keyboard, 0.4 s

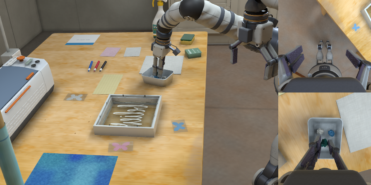R 38 717 1483, -15 98 9, 52 0 86, 22. L 289 465 930, 0 100 0, -57 0 82, 120. Camera 773, -4 48 87, 100 8 0

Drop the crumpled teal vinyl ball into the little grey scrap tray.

R> z24
